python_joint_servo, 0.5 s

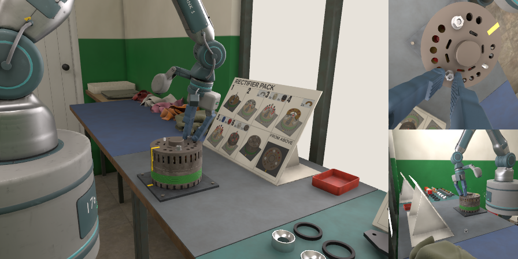R joints -26 33 117 21 39 -48, 405 247 133, -22 14 -97, -81 53 26, 17. Torso joints 255. Camera 328 -631 399, 10 96 -27, 99 -11 0
arm.servo_j([-0.458, 0.578, 2.045, 0.363, 0.683, -0.837])
arm.gripper.move(0.017)
torso.move(0.255)

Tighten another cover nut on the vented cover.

arm.servo_j([-0.490, 0.599, 2.002, 0.251, 0.756, -1.066])
